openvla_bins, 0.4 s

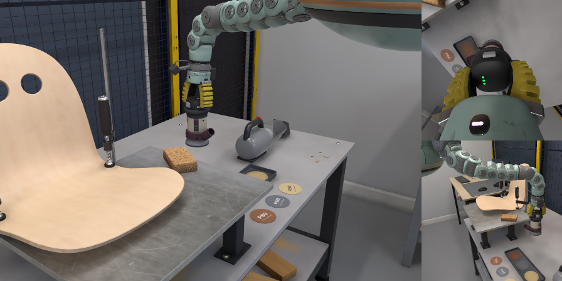R -43 -117 1202, -8 95 31, -67 -28 68, 56. Camera 631, 1 -93 -37

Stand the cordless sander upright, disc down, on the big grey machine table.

128 164 143 128 128 128 136
